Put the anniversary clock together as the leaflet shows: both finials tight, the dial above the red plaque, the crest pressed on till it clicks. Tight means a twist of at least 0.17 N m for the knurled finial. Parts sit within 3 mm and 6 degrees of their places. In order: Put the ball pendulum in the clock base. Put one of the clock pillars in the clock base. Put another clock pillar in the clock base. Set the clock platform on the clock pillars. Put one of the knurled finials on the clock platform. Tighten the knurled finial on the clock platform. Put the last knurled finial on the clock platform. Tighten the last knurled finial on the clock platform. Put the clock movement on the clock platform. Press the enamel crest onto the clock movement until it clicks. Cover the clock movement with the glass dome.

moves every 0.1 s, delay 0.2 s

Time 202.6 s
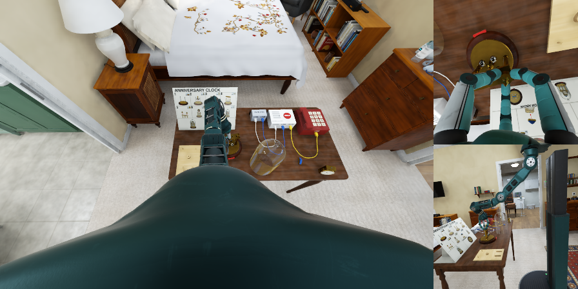C563 R503688363500600500424500565020t500481653i516509652m484509652e492615310 E497562

R499499500500457500500t500499500i501501500m498501500
R499500499500445500500t500498499i501501499m497501499
R500500499500443500500t500498499i502501499m497502500
R501500499500443499500t500497499i503501499
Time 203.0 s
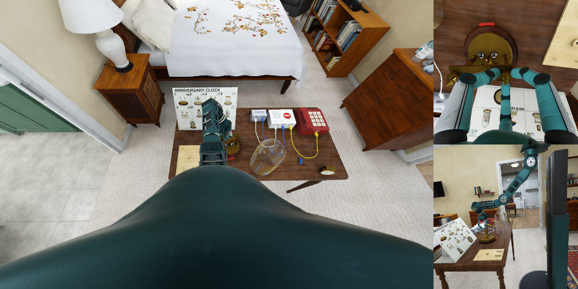C563 R503687364500600500404500529024t500479653i518510653m483510652e491621305 E497562

R501500499501444500500t500498500i502501500
R500501499500444500500
R500501499500444500500
R500501499500444500500
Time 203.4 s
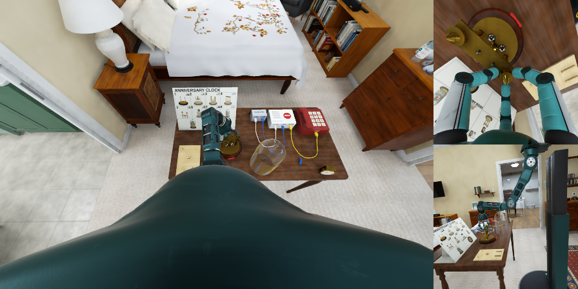C563 R503687364500600500413500451030t500476652i520511652m481511652e491631291 E497562

R501500499501447500500m499501500
R501500500501465500500
hold
hold
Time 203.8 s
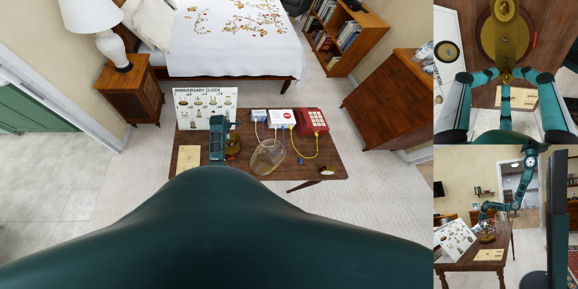C563 R503687364501600500470500405030t500476652i520512652m480512652e495636282 E497562

hold
hold
hold
R500500499
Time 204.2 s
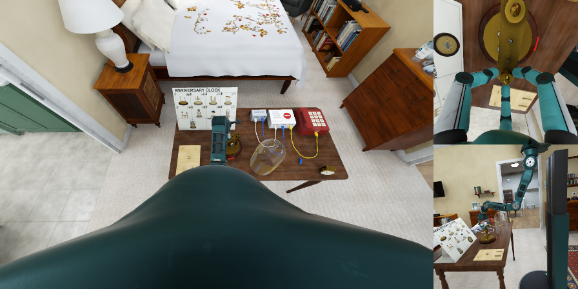C563 R503687364501600500475500403031t500476652i520512652m479512652e496637281 E497562

R500501499
hold
hold
hold
R500500500500501500500t500505500i496498500m504498500
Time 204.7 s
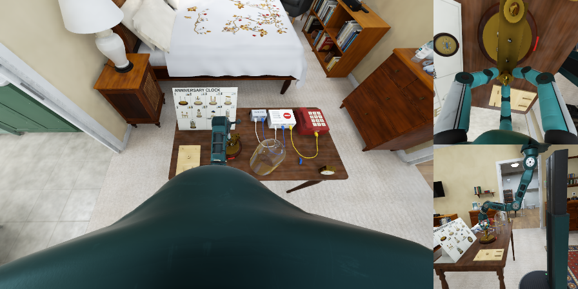C563 R503688363500600500475500403031t500476652i520512652m479512652e495637281 E497562

R500499500500503500500m508495500
R500499500500504500500t500505500i496498500m505497500
R500499500500507500500t500505500i496498500m504498500
R500500499500524500500t500503499i497498499m502499499
R500501499500543500500t500505497i493496496m507496496
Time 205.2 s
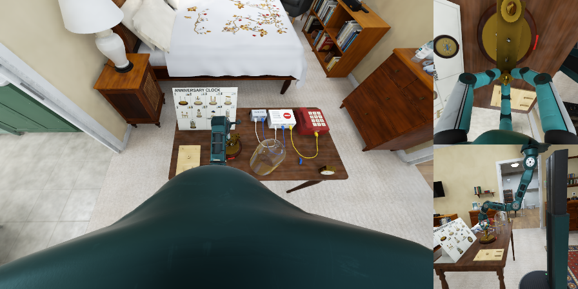C563 R503687363500600500471500404023t500480653i517510653m484509653e495637281 E497562

R500501499500554500500t500506496i492496495m508495495
R500500500500556500500t500508496m508495495
R500500500500556500500i492495496m509495495
R500500500500556500500t500509496i491495496m510494495
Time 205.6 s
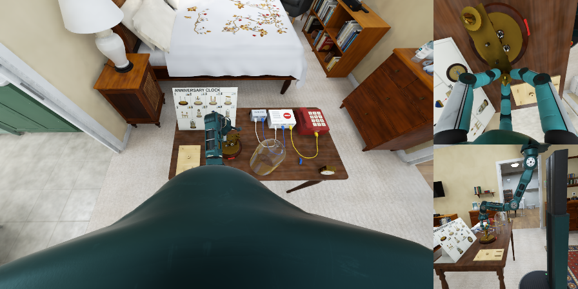C563 R503688363500600500422500437021t500480652i516509652m484509652e493635285 E497562

R500500500500556500500
R500500500499555500500
R500499500499555500500t500508497m510494495
R500499500499552500500
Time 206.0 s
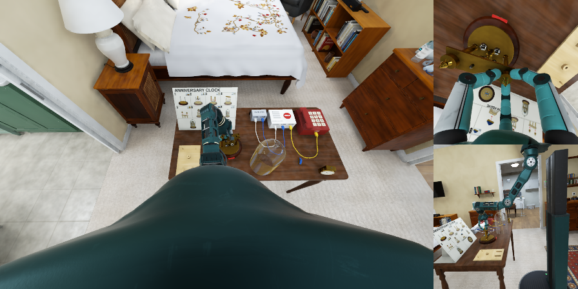C563 R503688363500600501401500511020t500481652i516509652m484509652e490627297 E497562

R500499499500534500500
R500499499500514500500
Rt500507497i493496496m508495496
Rt500505498i494496497m507495497
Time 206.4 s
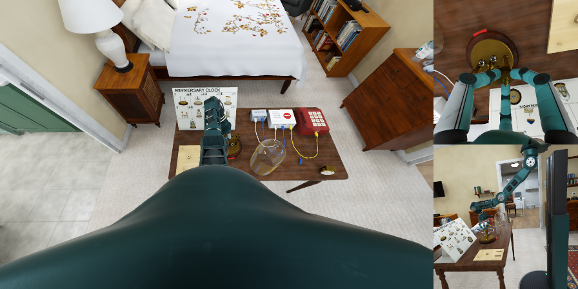C563 R503688363500600500424500565020t500481652i516509652m484509652e492616309 E497562

Rt500504499i496497498m505496498
R500500500500498500500t500501499i498499499m502499499
R500500500500493500500t500499500i501500500m500500499
R500500500500475500500m499500500
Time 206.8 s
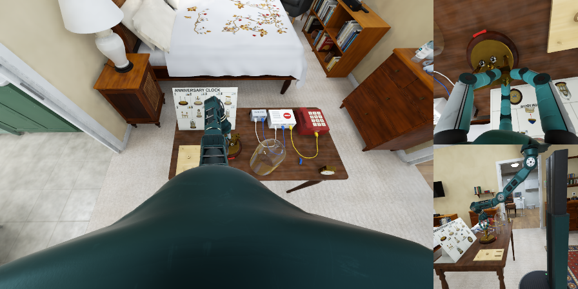C563 R503688363500600500424500565021t500481652i516509652m484509652e492616310 E497562

R500500500500457500500t500498500i501501500m498501500
R500500500500446500500t500498500i502501500m498501500
R500500499500444500500t500498500
R500500499500443499500
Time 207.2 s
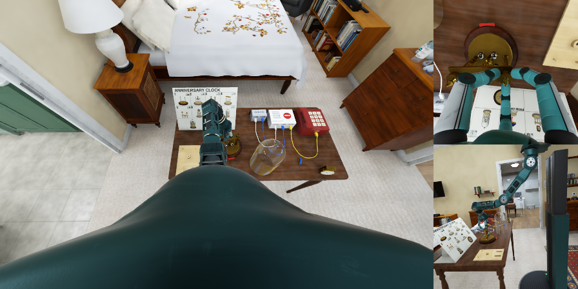C563 R503688363500600500404500528024t500479652i518510652m482510652e491621305 E497562

R500500499500443500500t500499500i501501500m499501500
R500500499500444500500t500499500
R501500500501444500500i501501500m498501500
R501500500501444500500t500499500
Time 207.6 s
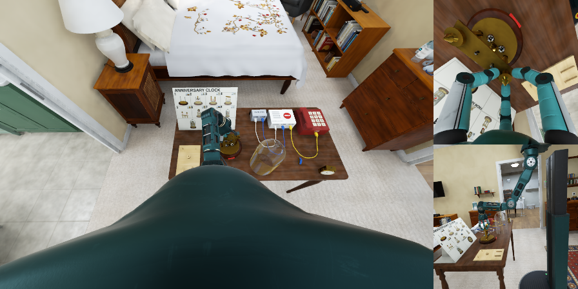C563 R503688363500600499413499451028t500477652i519511652m481511652e491631291 E497562

R501500500501447500500
R501500500501466500500
R501500500501486500500
hold
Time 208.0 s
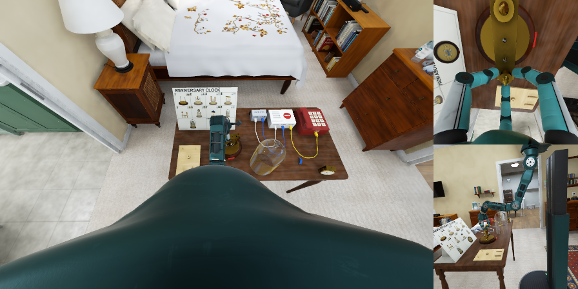C563 R503687363501600500470500405030t500476652i520512652m479512652e495636282 E497562

R500500500
Rt500502500i498499500m501499500
R501500500499502500500t500505500i496498500m506496500
R501500500499503500500m508495500
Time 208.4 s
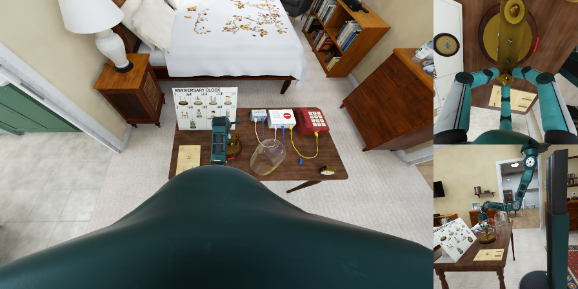C563 R503688363501600501475501403031t500476652i520512652m479512652e496637280 E497562

R500500500500504500500t500505500i496498500m503498500
R500501500500508500500t500505500i496498500m499501500
R500501500500524500500t500501500i499500500m503498499
R500501500500543501500t500503498i495497498m508495497
